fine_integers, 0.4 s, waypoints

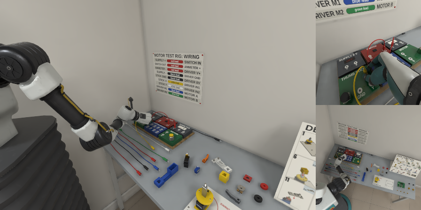R 485 -507 50, 65 -10 -75, -16 -99 0, 3, tips 17 33 125, 16 57 126, 7 45 63, -10 42 56, -22 42 51. Base. Camera -459 -511 580, 91 -7 -41, -11 -99 -7
48497,-50666,5049,28843,-2277,10796,329,1672,3256,12459,1614,5696,12561,662,4474,6253,-1041,4217,5632,-2186,4178,5111,0,0,0

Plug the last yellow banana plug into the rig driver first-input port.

44723,-47685,8267,28536,-936,11158,1841,1534,2377,12435,1500,6958,12527,665,4332,7155,-1039,4209,6172,-2169,3928,5651,-11,5,-2
